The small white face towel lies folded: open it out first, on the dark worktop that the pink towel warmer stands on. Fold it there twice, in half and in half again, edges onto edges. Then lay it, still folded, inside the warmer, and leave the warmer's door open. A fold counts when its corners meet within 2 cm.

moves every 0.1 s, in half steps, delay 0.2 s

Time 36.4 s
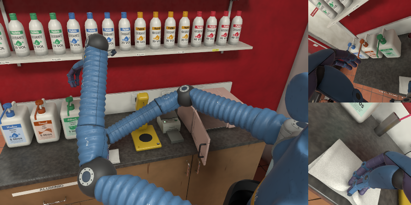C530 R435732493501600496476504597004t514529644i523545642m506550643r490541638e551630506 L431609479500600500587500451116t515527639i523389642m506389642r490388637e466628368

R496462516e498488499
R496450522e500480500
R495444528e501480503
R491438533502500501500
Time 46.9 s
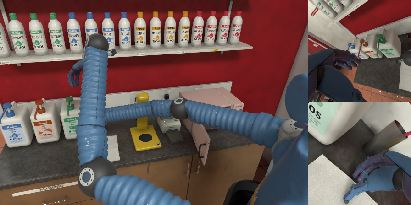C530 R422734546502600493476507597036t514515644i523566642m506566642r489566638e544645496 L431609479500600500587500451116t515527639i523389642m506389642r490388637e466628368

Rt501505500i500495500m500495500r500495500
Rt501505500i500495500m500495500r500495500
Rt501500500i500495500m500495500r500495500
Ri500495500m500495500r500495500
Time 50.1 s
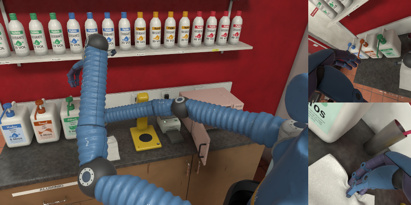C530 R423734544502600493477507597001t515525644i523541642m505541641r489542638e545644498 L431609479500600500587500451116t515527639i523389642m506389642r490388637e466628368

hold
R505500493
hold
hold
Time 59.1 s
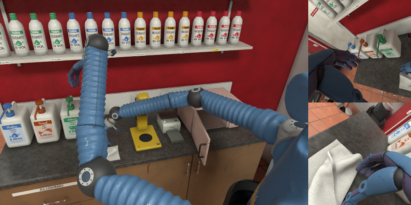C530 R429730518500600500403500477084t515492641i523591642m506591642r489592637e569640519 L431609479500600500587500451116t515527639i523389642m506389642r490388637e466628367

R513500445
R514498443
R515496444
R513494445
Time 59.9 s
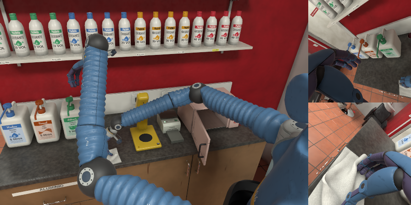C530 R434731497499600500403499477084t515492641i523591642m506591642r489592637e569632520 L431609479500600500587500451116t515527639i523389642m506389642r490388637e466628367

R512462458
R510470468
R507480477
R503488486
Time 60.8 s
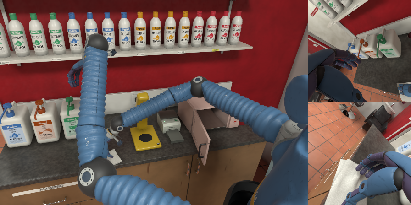C530 R436724487500600500403500477084t515492641i523591642m506591642r489592637e570625521 L431609479500600500587500451116t515527639i523389642m506389642r490388637e466628368

hold
R501496496
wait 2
R496482499
R492466503500498500500
R484454509500492500500
R478452517501484498500
R471462519501474498500
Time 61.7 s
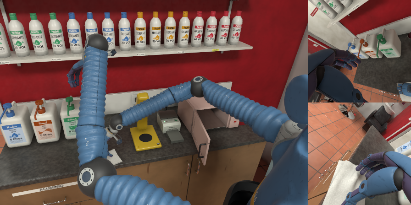C530 R435720488500600500403500476084t515492641i523591642m506591642r489592637e570624521 L431609479500600500587500451116t515527639i523389642m506389642r490388637e466628368

R471474519500470500500
R478486513499474502500e479538483
R486490508499482502500e478528485
R495490502
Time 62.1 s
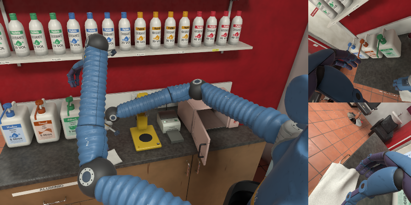C530 R429713492500600500409500459084t515492641i523591642m506591642r489592637e567630519 L431609479500600500587500451116t515527639i523389642m506389642r490388637e466628368

hold
hold
R501496498
hold
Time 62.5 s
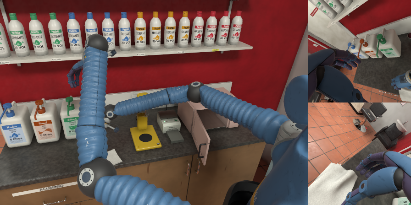C530 R428713493500600499411500454084t515492641i523591642m506591642r489592637e566631518 L431609479500600500587500451116t515527639i523389642m506389642r490388637e466628368

hold
hold
R501496498
hold
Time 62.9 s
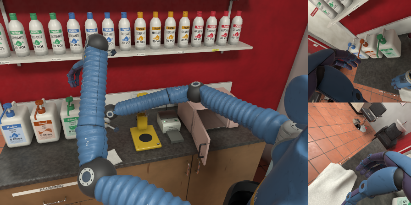C530 R428713493500600499411499454084t515492641i523591642m506591642r489592637e566631518 L431609479500600500587500451116t515527639i523389642m506389642r490388637e466628368

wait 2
R494510498
R490528498502498501500
R486552499
R481562499500496500500
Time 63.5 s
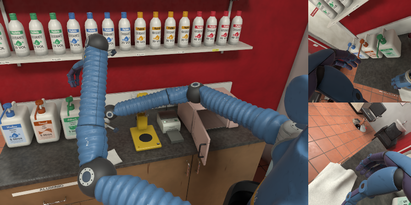C530 R427716494500600500411500454084t515492641i523591642m506591642r489592637e565634517 L431609479500600500587500451116t515527639i523389642m506389642r490388637e466628368

R488550498
R497528497e483524483
R502512494
R503510493502500501500
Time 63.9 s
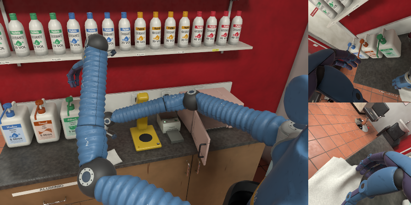C530 R424727494500600499412500452084t515492641i523591642m506591642r489592637e562641514 L431609479500600500587500451116t515527639i523389642m506389642r490388637e466628368

R502514494
R502516494
R502516494
R501514496500502500500
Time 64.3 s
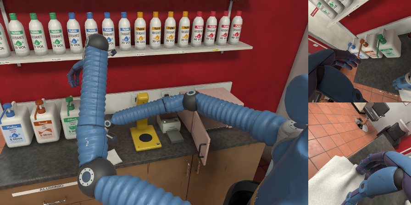C530 R424730493500600500412500452084t515492641i523591642m506591642r489592637e561643513 L431609479500600500587500451116t515527639i523389642m506389642r490388637e466628367

R499508504500508500500
R496502511500512500500
R493498519502518501500
R489500522502520501500
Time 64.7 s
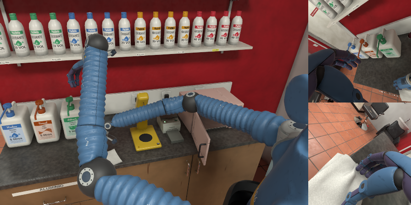C530 R424733494500600499410500456084t515492641i523591642m506591642r489592637e561644513 L431609479500600500587500451116t515527639i523389642m506389642r490388637e466628368

R489498524500522500500
R489498522501522498500t500499500
R491488518503518499500e479490488
R493478512502514501500i499500499e482484491
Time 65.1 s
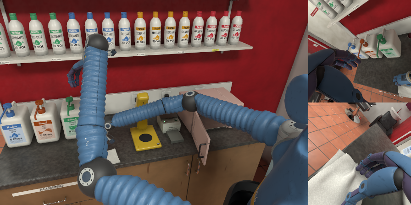C530 R421733499500600499405500470084t515492641i523591642m506591642r489592637e560642512 L431609479500600500587500451116t515527639i523389642m506389642r490388637e466628368

R498462506m499499500e493482497
R508450501e500480504
R536440501t500501500e527464524
R568438503i501500501m501500500e551454541
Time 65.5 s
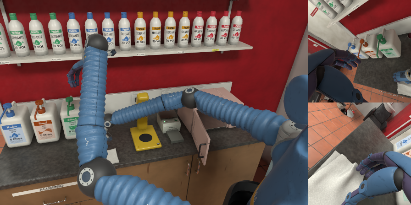C530 R421727502500600500403500476084t515491641i522591641m506591642r489592637e560635513 L431609479500600500587500451116t515527639i523389642m506389642r490388637e466628368

R583438507e567454548
R586444506e571466545 L503496497
R568458503
R545472500 L500496496
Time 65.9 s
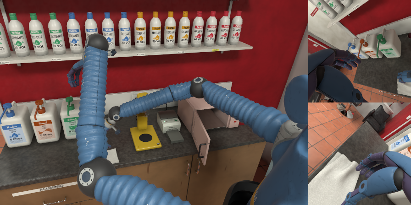C530 R436715503499600500403499476084t515492641i523591642m506590642r489592637e574623524 L431609479500600500587500451116t515527639i523389642m506389642r490388637e466628368

R520486497
L498498495
hold
hold
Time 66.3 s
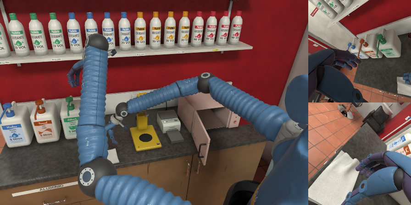C530 R442712504499600500403499476083t515492641i523591642m507590642r489592637e580621527 L431609479500600500587500451116t515527639i523389642m506389642r490388637e466628367

R503494497
hold
hold
R501494496
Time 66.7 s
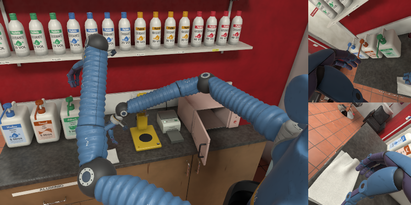C530 R442712504500600500403500476083t515492641i523591642m507590642r489592637e580621527 L431609479500600500587500451116t515527639i523389642m506389642r490388637e466628367

hold
hold
R503496497
hold
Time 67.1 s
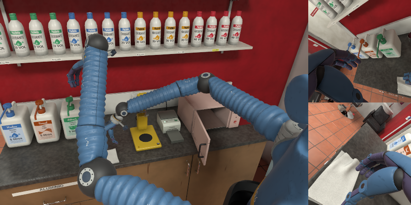C530 R442712504500600500403500476083t515492641i523591642m507590642r489592637e580621527 L431609479500600500587500451116t515527639i523389642m506389642r490388637e466628367

R501496496
R498496495500504500500t500504501i500497500m499496500r500496500
R494496493501510498500t500507502i500493500m499493500r500493500
R487496489501520498500t500510502i500490500m500490500r500490500
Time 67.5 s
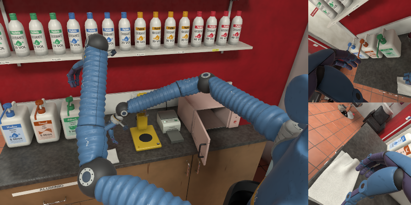C530 R442712504500600500403500477082t515493641i523590642m506590642r489591637e580621527 L431609479500600500587500451116t515527639i523389642m506389642r490388637e466628367

R481498482501530498500t500511502i500489500m500489500r500489500e464472477
R476498478501536498500t500511501i500489500m500489500r500489500e455470472
R474498479501538498500t500511501i500489500m500489500r500489500e452474468
R473498481500540500500t500511501i500489500m500489500r500489500
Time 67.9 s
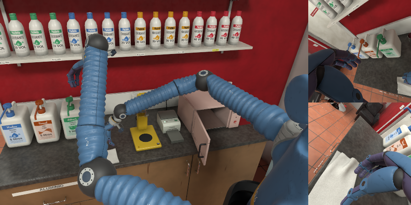C530 R439712502501600500400501493060t515504644i523579643m506578642r489579637e576617524 L431609479500600500587500451116t515527639i523389642m506389642r490388637e466628367

R473498481500540500500t500505500i500494500m500495500r500495500
R476500480501540498500t500505500i500495500m500495500r500495500
R476500480501540498500t500501500m500499500
R476502480501540498500t500505501i499496499m500497500e448502463 L501496496
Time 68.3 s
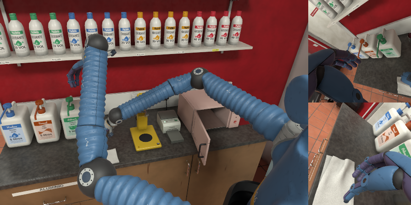C530 R432713497502600499403502525037t515515644i523567643m506567642r489568637e566611517 L431609479500600500587500451116t515527639i523389642m506389642r490388637e466628368

R476502480501540498500t500501500i500499500m500499500e447504460
R476502480503538499500t500501500e447510460
R478506481501538498500e448514458
R478508481501540498500
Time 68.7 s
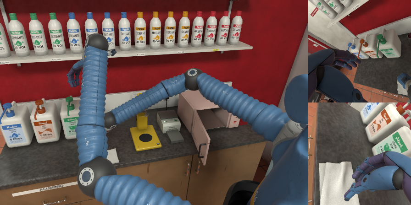C530 R427714494503600498414503552032t515518645i523565642m506565642r489566637e557610510 L431609479500600500587500451116t515527639i523389642m506389642r490388637e466628368

R478512481501540498500
R478514481501540498500
R479514481500540500500
R481516482500540500500
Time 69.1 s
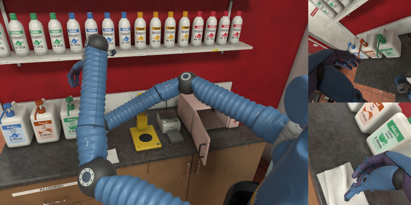C530 R422717490503600496433505574032t515518645i523565642m506565642r489566637e548613502 L431609479500600500587500451116t515527639i523389642m506389642r490388637e466628368

R481518482498538499500
R479520481499538497500e456556453
R481520484501540498500e458562454 Le503502503
R484522485501536498500e461554451
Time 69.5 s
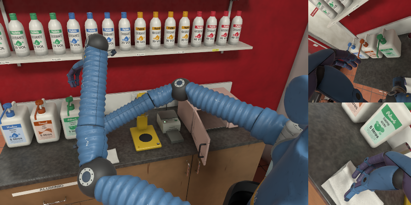C530 R418722487502600494457506590032t515518645i523565642m506565642r489566637e540619494 L431609479500600500587500451116t515527639i523389642m506389642r490388637e466628368

R487518489500530500500
R493518491500520500500
R498526493
R499520497500502500500
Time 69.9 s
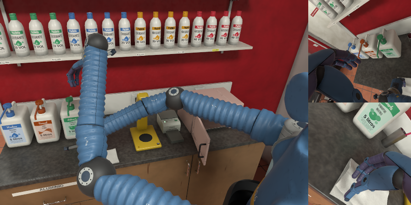C530 R415727485502600493477507597032t515518645i523565642m506565642r489566637e534627487 L431609479500600500587500451116t515527639i523389642m506389642r490388637e466628368

R501518498
R503514499
R503508499
R501502496
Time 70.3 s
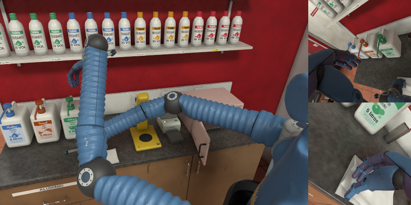C530 R415732485502600493478508597032t515518645i523565642m506565642r489566637e534630486 L431609479500600500587500451116t515527639i523389642m506389642r490388637e466628368

R501500496
hold
hold
hold
hold
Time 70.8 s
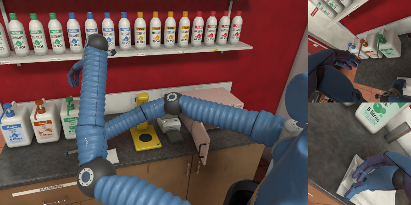C530 R414732485502600493478507597032t515518645i523565642m506565642r489566637e534631485 L431609479500600500587500451116t515527639i523389642m506389642r490388637e466628368

hold
R501498498i499500499
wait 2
R503498499
hold
Ri500501501m500501500
Rt500501500m500499500r500499500
Rt500504500i501497501m500495500r500495500
Ri501496500
Rt500504500i500495500m500495500r500495500
Rt500504500i500495500m500495500r500495500
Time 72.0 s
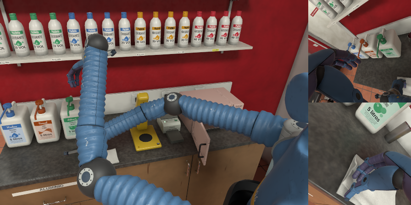C530 R414733485502600493478507597028t515520645i523563642m506562642r489563637e534631485 L431609479500600500587500451116t515527639i523389642m506389642r490388637e466628368

Rt500504500i500495500m500495500r500495500
Rt500504500i500495500m500495500r500495500
Rt500504499i500495500m500495500r500495500
Rt500504499i500495500m500495500r500495500
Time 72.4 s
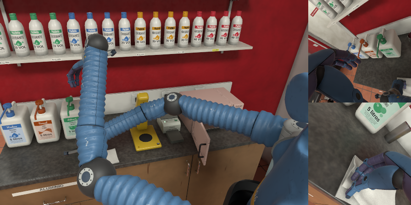C530 R414733485502600493478507597017t515524645i523557642m506556642r489557637e534631485 L431609479500600500587500451116t515527639i523389642m506389642r490388637e466628368

Rt500504499i500495500m500495500r500495500
Rt500505500i500495500m500495500r500495500
Rt499505499i500495500m500495500r500495500
Rt499505500i500495500m500495500r500495500
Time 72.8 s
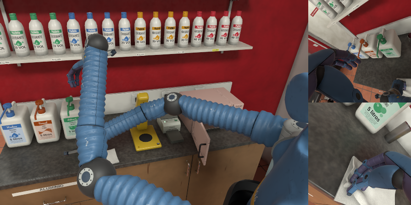C530 R414733485502600493478507597005t515530644i523551642m506551642r489551638e534631485 L431609479500600500587500451116t515527639i523389642m506389642r490388637e466628368

Ri500494499m500494499r500495500
Rt501500500i499493499m500493499r500495500
Rt500501500i499497499m500498499
Rt500507500i498497498m500498498
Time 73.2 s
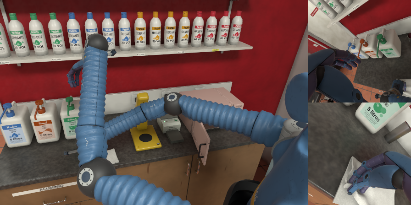C530 R414733485502600493478507597002t515530644i524547643m506547643r489544638e534631485 L431609479500600500587500451116t515527639i523389642m506389642r490388637e466628368

Rt501512499i498495497m500498497
Rt501514500i498493497m500496498
Rt501513499
R502498501
hold
R499496502
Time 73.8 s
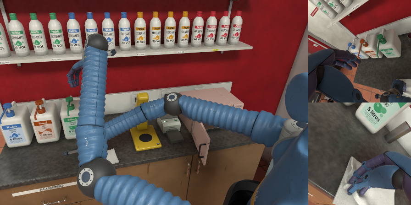C530 R414733485502600493478507597001t514530644i523547643m506547643r489542638e534631485 L431609479500600500587500451116t515527639i523389642m506389642r490388637e466628368

hold
R502498501
R502498501
hold
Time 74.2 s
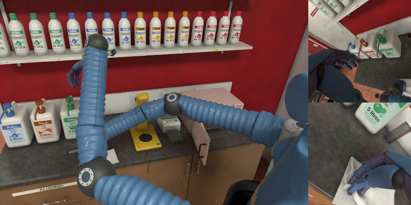C530 R414733485502600493478507597001t514530644i523547643m506547643r489542638e533631485 L431609479500600500587500451116t515527639i523389642m506389642r490388637e466628368

R502496501
R501498503
hold
R502498501
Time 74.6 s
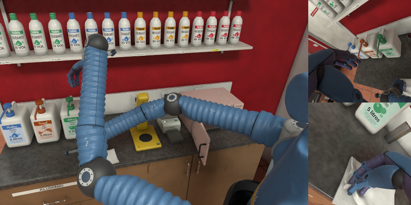C530 R414733486502600493478507597001t514530644i523547643m506547643r489542638e534632485 L431609479500600500587500451116t515527639i523389642m506389642r490388637e466628368

R502496501
hold
hold
R502498501
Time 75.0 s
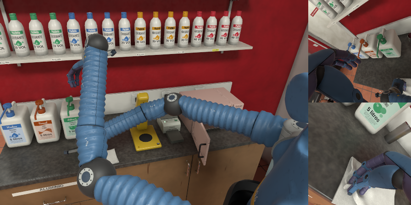C530 R414733487502600493478507597001t514530644i523546643m506547643r489542638e534632485 L431609479500600500587500451116t515527639i523389642m506389642r490388637e466628368

hold
hold
hold
R501492498
R501488498
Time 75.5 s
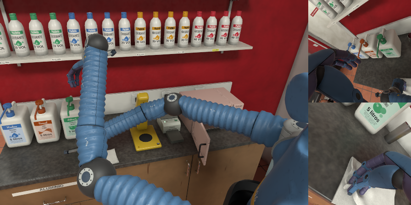C530 R414733487502600493478507597001t514530644i523546643m506547643r489542638e534632485 L431609479500600500587500451116t515527639i523389642m506389642r490388637e466628368

R502482501
R501476503
R501472503
R502472501
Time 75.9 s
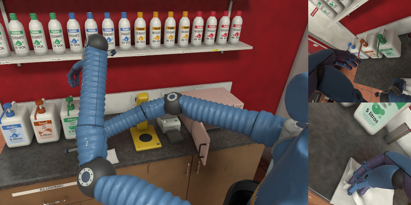C530 R414730488502600493478507597001t514530644i523547643m506547643r489542638e534630486 L431609479500600500587500451116t515527639i523389642m506389642r490388637e466628368

R502476501
R500484500
R500492500
hold
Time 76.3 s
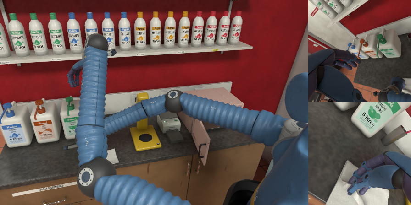C530 R414726488502600493478507597001t514530644i523547643m506547643r489542638e535628487 L431609479500600500587500451116t515527639i523389642m506389642r490388637e466628368

hold
R503496497
hold
Rt501510500i499496497m499498498r500503500
Rt501499501i500506499m500508499r500510500
R501496496t500488501i500518500m500514499r500523500
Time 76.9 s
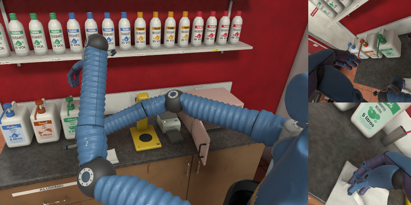C530 R414726488502600493478507597001t514530644i523547643m506547643r489542638e535628487 L431609479500600500587500451116t515527639i523389642m506389642r490388637e466628368

R503498493t500482500i500520500m500518499r501519500
R504498491i500517500m500516500r501511499
R504498491i500507499m500509500r500509500
R503498493i500502500
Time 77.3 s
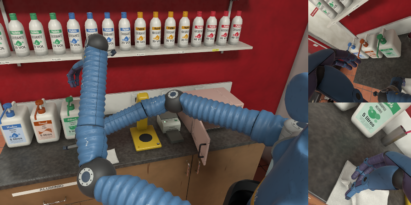C530 R414726487502600493478507597036t515516645i523567642m506566642r490563637e535628487 L431609479500600500587500451116t515527639i523389642m506389642r490388637e466628368

R503498493
R505496491r500501500
R505494487e492504488
R506492485e492500488
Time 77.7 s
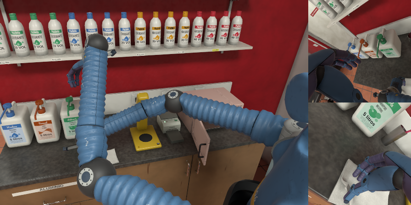C530 R414727486502600493478507597040t514514644i523569642m506569642r489570638e535628487 L431609479500600500587500451116t515527639i523389642m506389642r490388637e466628368

R507492483
R506492485
R505490487
R508484486502496501500
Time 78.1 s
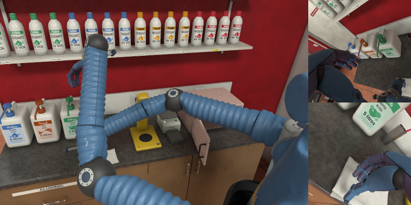C530 R415726483502600493478507597040t514514644i523569642m506569642r490570637e534626487 L431609479500600500587500451116t515527639i523389642m506389642r490388637e466628368

R510476487502488501500
R514466492504480501500
R518460498506472502500
R520460504506466502500
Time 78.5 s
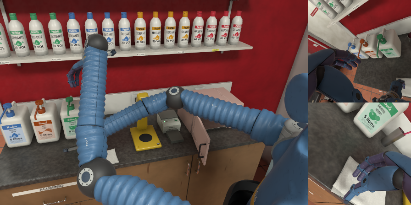C530 R417722481502600495471506595040t514514644i523569642m506569642r490570637e537623490 L431609479500600500587500451116t515527639i523389642m506389642r490388637e466628368

R520470510502462501500e528476532
R521482512500460500500
R522484515502460501500
R525488518501462503500
